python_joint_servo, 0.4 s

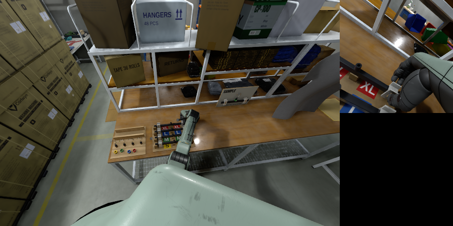R joints 88 34 58 19 -59 -30, 176 -703 82, 3 0 -100, 45 -89 2, 32, tips 19 28 148, 31 79 150, 8 80 149, -13 49 72. Torso joints 821. Base. Head -69 49. Camera 58 -74 911, 24 -61 -75, -93 -36 0
arm.servo_j([1.543, 0.596, 1.015, 0.333, -1.030, -0.518])
arm.gripper.move(0.032)
arm.move_thumb(0.019, 0.028, 0.148)
arm.move_index(0.031, 0.079, 0.150)
arm.move_middle(0.008, 0.080, 0.149)
arm.move_ring(-0.013, 0.049, 0.072)
torso.move(0.821)
base.move(0.000, 0.000, 0.000)
head.move(-1.200, 0.851)

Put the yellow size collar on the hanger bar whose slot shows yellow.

arm.servo_j([1.538, 0.570, 1.143, 0.318, -1.126, -0.486])
arm.gripper.move(0.029)
arm.move_thumb(0.019, 0.031, 0.148)
arm.move_index(0.031, 0.081, 0.150)
arm.move_ring(-0.013, 0.049, 0.078)
